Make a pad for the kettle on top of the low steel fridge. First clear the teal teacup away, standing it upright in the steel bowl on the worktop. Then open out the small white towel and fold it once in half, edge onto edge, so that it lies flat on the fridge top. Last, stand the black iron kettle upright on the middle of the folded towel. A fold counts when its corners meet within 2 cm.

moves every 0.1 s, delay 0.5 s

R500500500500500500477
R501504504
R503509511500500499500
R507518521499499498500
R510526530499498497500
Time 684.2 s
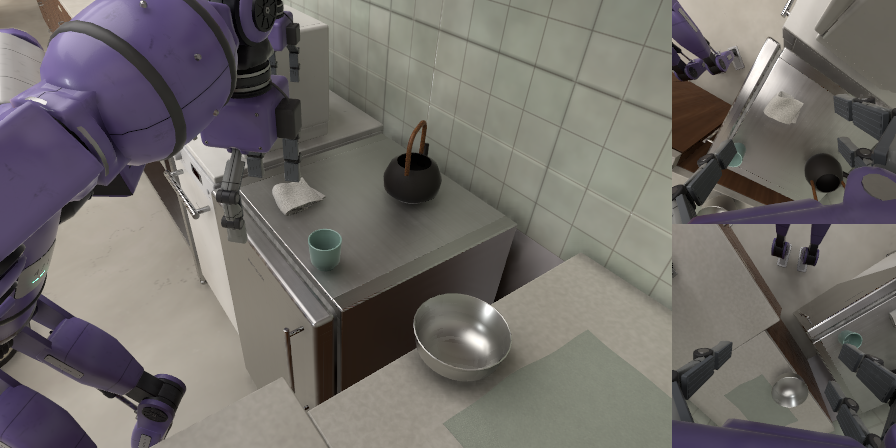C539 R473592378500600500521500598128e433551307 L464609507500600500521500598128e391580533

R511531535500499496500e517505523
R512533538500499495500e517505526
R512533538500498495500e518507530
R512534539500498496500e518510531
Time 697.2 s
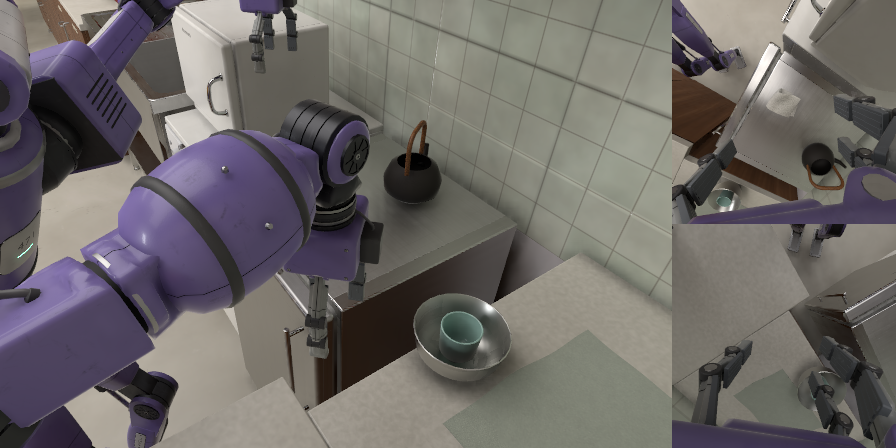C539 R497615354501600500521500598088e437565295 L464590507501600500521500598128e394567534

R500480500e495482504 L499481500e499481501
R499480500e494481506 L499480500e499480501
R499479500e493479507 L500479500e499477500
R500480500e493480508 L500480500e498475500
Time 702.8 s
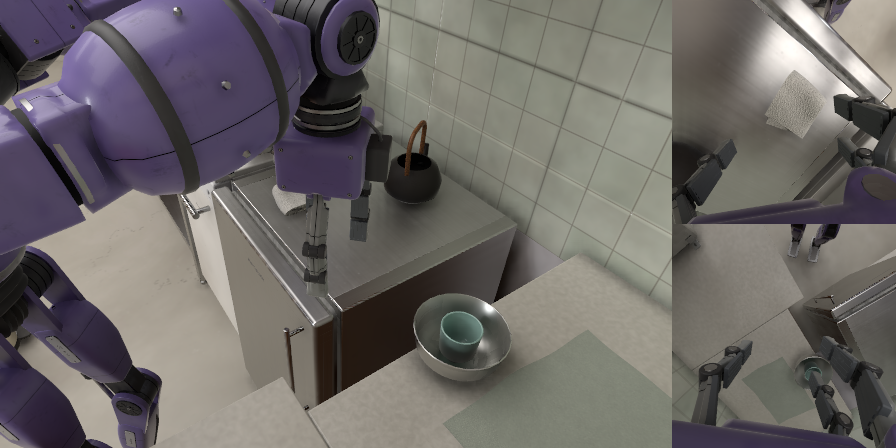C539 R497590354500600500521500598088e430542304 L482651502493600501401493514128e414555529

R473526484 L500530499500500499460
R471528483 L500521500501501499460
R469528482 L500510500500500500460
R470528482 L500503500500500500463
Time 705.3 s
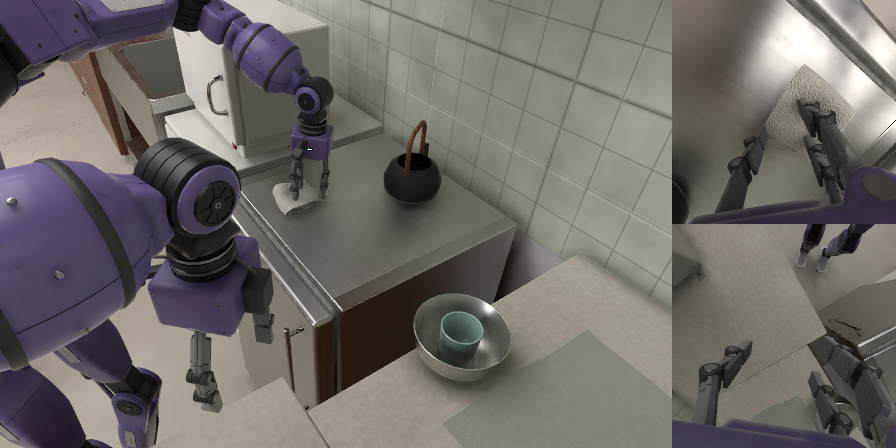C539 R468618337500600500521500598088e407553278 L482671502493600501401493516049e418568527

hold
hold
hold
hold
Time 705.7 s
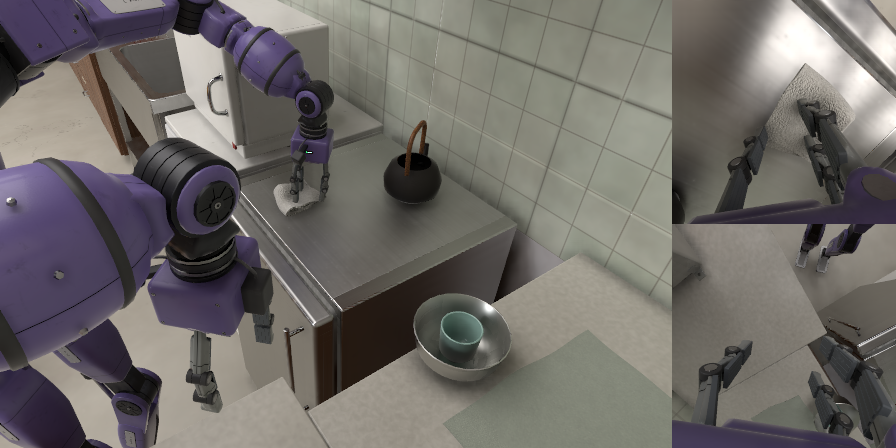C539 R468618337500600500521500598088e407553278 L482673503493600501401493516049e418569527

hold
L500501500500500500500
L500503500501500504500
L500505500501500507500
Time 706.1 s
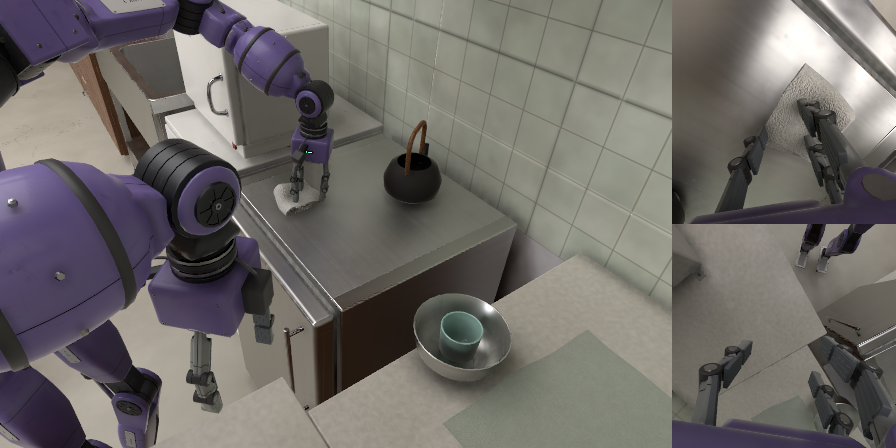C539 R468618337500600500521500598088e407554278 L482673502493600501402493516049e418569527

L501504500501500505500
L500502500
L499503500
L499503500500500500490
L499503500500500501490
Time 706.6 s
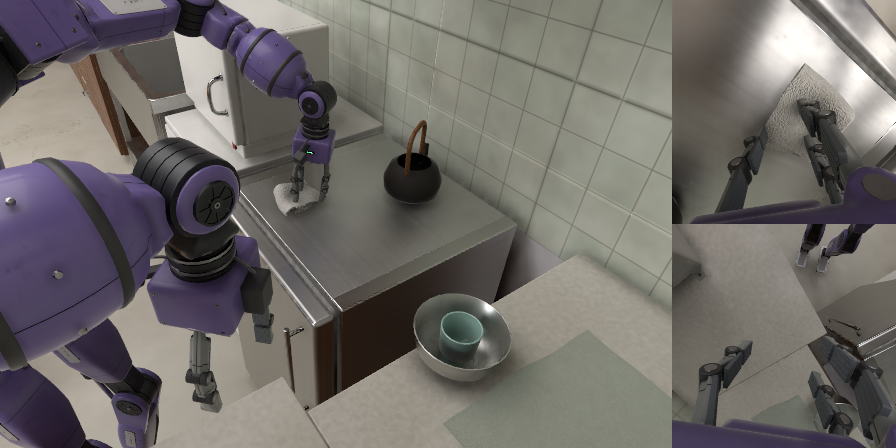C539 R468618337500600500521500598088e407553278 L482673502487599501402487516049e421571525

L498503500500500501490
L497503500501500501500
L498503500501500501490
L499504500500500501490
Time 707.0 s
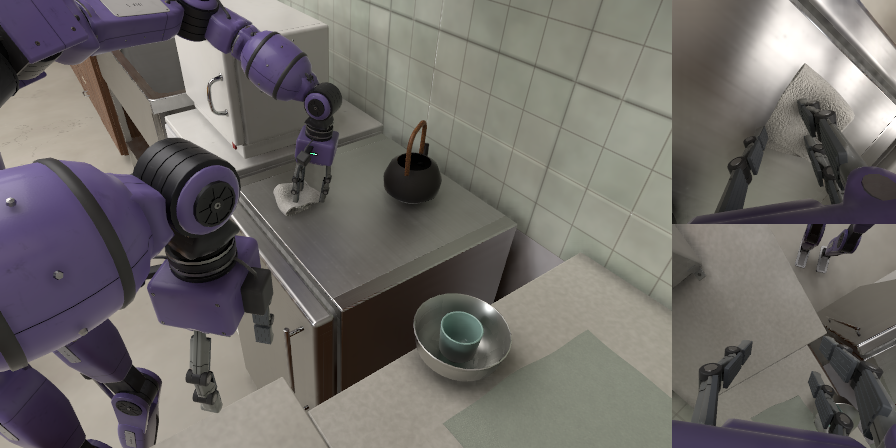C539 R468618337500600500521500598088e407553278 L483673502486599502402485516049e421572525

L499504500500500501490
L499504501501500501490
L499504500501500500490
L499504500500500500500
